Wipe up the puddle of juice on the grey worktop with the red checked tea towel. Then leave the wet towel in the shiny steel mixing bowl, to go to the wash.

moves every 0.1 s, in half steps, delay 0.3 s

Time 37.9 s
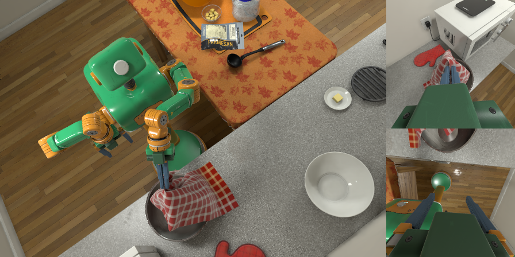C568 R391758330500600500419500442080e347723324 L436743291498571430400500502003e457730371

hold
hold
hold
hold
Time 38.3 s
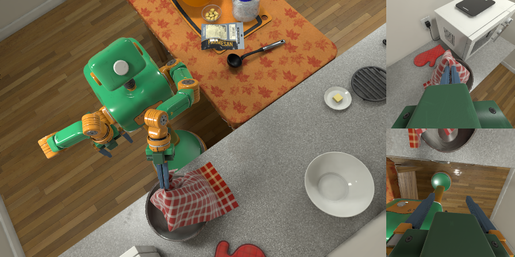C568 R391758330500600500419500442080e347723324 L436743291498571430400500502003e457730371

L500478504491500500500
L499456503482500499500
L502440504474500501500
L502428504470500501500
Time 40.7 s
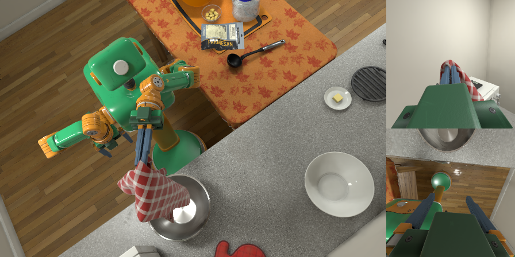C568 R391758330500600500419500442080e347723324 L436675292498486401400500502003e458722380

hold
hold
hold
hold
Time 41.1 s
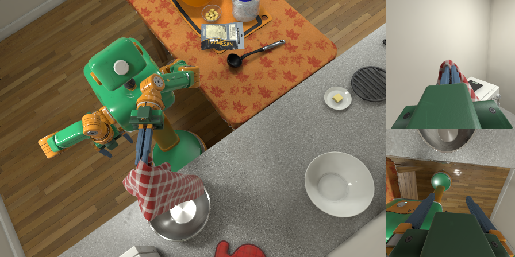C568 R391758330500600500419500442080e347723324 L437675292498485401400500502003e458722380

hold
hold
hold
hold
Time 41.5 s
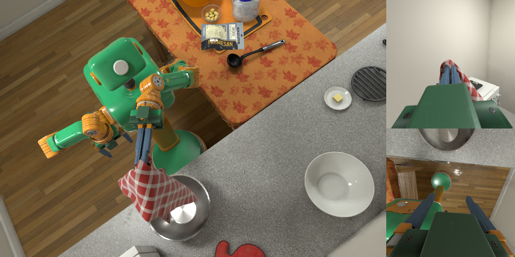C568 R391758330500600500419500442080e347723324 L436675292498485401400500502003e458722380

R500500504 L500498504500500500500
hold
hold
hold
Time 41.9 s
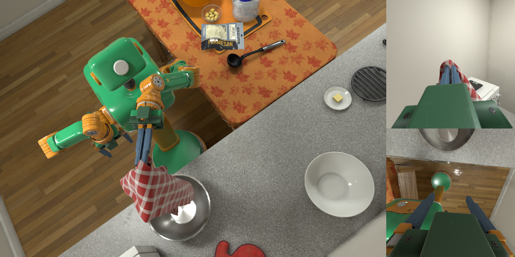C568 R391758330500600500419500442080e347723324 L436675292498485401400500502003e458722380

hold
hold
hold
hold
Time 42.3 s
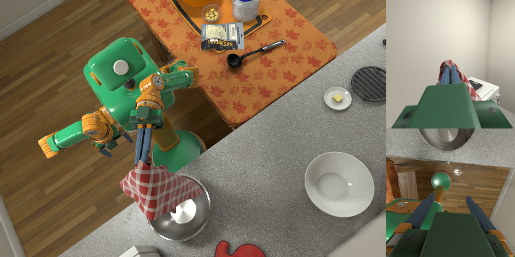C568 R391758330500600500419500442080e347723324 L436675292498485401400500502003e458721380

hold
hold
hold
hold
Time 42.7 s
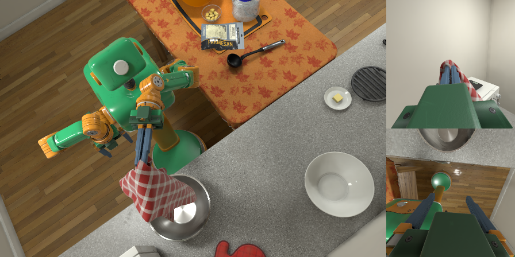C568 R391758330500600500419500442080e347723324 L436675291498485401400500502003e458721380

hold
hold
hold
hold
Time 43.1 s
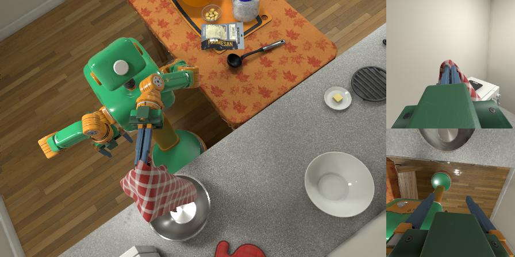C568 R391758330500600500419500442080e347723324 L436675292498485401400500502003e458721380

hold
hold
hold
hold
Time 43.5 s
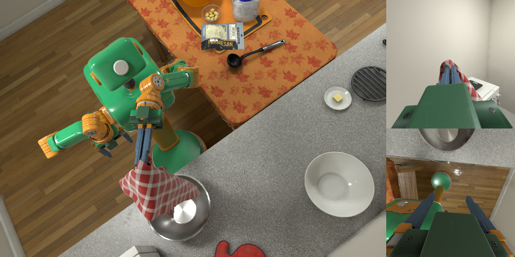C568 R391758330500600500419500442080e347723324 L436675292498485401400500502003e458721380

hold
hold
hold
hold
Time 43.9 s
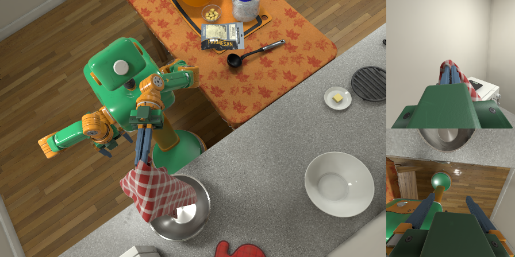C568 R391758330500600500419500442080e347723324 L436675292498485401400500502003e458721380

hold
hold
hold
hold
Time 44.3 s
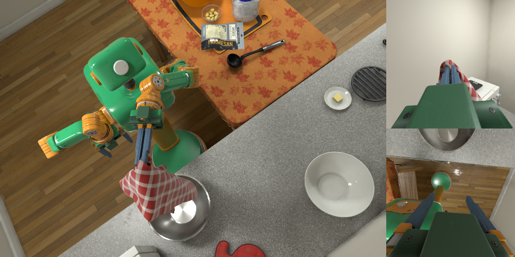C568 R391758330500600500419500442080e347723324 L436675292498485401400500502003e458721380

hold
hold
hold
hold
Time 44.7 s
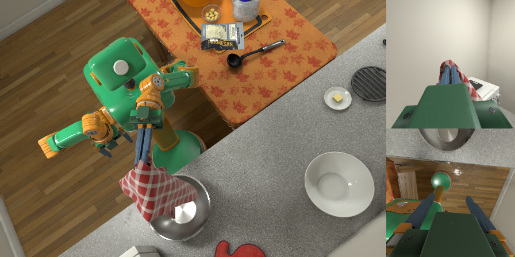C568 R391758330500600500419500442080e347723324 L436675292498485401400500502003e458721380

hold
hold
hold
hold
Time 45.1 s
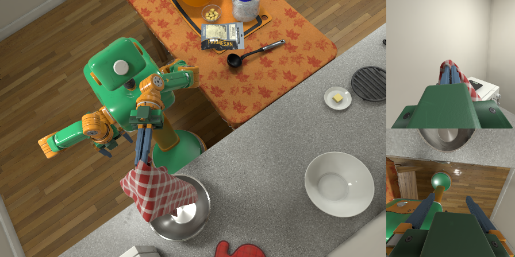C568 R391758330500600500419500442080e347723324 L436675292498485401400500502003e458721380

hold
hold
hold
hold
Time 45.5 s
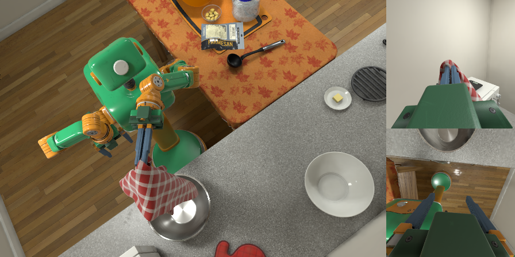C568 R391758330500600500419500442080e347723324 L436675292498485401400500502003e458721380

hold
hold
hold
hold
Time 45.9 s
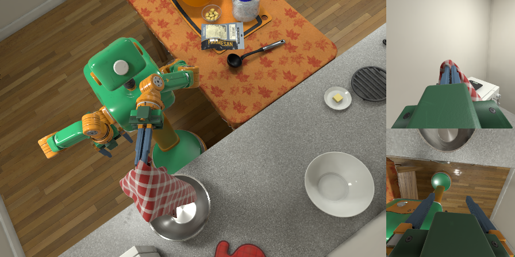C568 R391758330500600500419500442080e347723324 L436675292498485401400500502003e458721380

hold
hold
hold
hold
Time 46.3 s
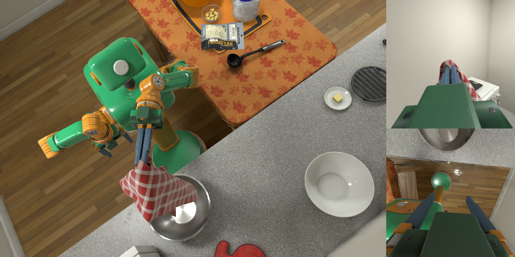C568 R391758330500600500419500442080e347723324 L436675292498485401400500502003e458721380

hold
hold
hold
hold
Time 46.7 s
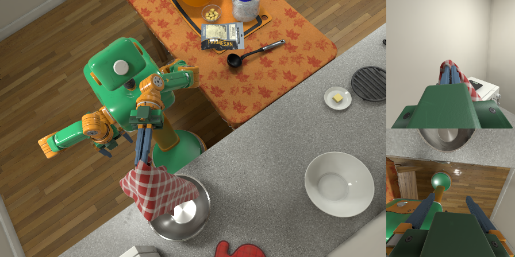C568 R391758330500600500419500442080e347723324 L436675292498485401400500502003e458721380

hold
hold
hold
hold
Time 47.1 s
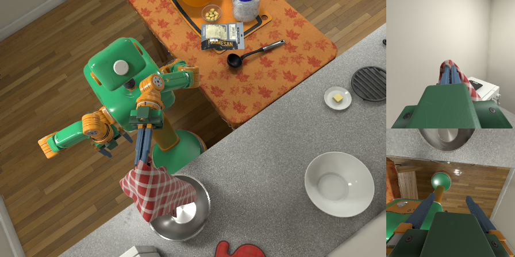C568 R391758330500600500419500442080e347723324 L436675292498485401400500502003e458721380

hold
hold
hold
hold
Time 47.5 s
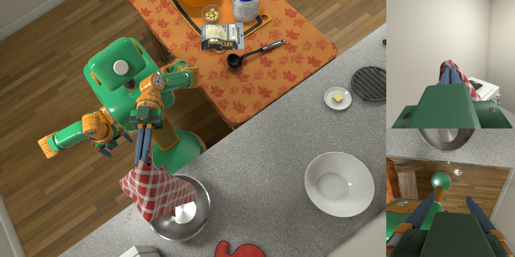C568 R391758330500600500419500442080e347723324 L436675292498485401400500502003e458721380

L500504504500500500500
L494522501509500500500
L489542494517502499500
L484562490522504499500
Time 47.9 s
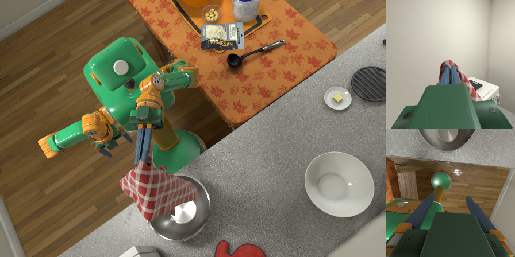C568 R391758330500600500419500442080e347723324 L436675292498485401400500502003e458721380

L483576488524504500500
L487580491522504499500e515512495
L490580493522504499500
L497574497528502498500
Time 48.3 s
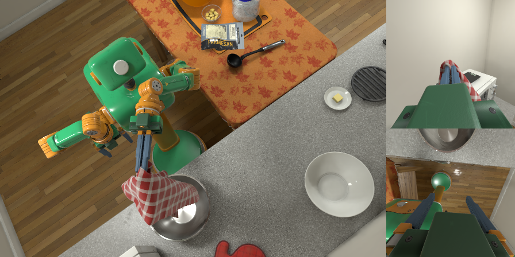C568 R391758330500600500419500442080e347723324 L434686289497498400400500503003e458723379

L500574500532500499500
L501582502535500500500
L504592500537500499500
L507602501539498498500
